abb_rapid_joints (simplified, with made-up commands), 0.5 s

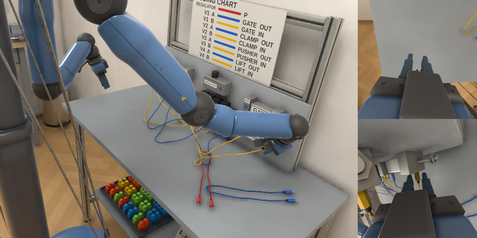R joints 30 36 49 41 -85 -27, 638 -370 101, 34 55 -76, 0 -81 -59, 25. L joints 38 -8 122 15 -100 -45, 385 380 128, 34 -7 -94, -19 -98 0, 25. Torso joints 763. Base. Camera -245 -858 702, 59 65 -48, 77 -64 8
T_ROB_R: MoveAbsJ [29.9,36.0,49.1,40.6,-85.2,-27.0], v10, fine, tool0;
T_ROB_R: g_MoveTo 25.5;
T_ROB_L: MoveAbsJ [38.0,-8.0,121.9,15.3,-99.9,-44.5], v10, fine, tool0;
T_ROB_L: g_MoveTo 25.5;
Set_torso [763.2];
Set_base [0.0,0.0,0.0];

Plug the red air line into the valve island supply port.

T_ROB_R: MoveAbsJ [32.2,33.7,58.6,40.1,-91.4,-23.0], v80, fine, tool0;
T_ROB_R: g_MoveTo 29.5;
Set_base [0.1,0.0,0.0];
